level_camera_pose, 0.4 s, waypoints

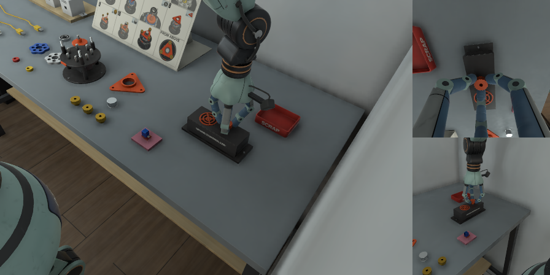R 83 493 516, 0 100 1, -96 1 -28, 21, tips 0 -18 147, 16 9 146, -16 9 146. Base. Camera 565, 5 73 69, 100 -7 0
R521623379500600501404501472021t500500500i500500500m500500500 B500500500

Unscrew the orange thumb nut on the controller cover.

R521623379500600501403500526028t500496500i504502500m496502500
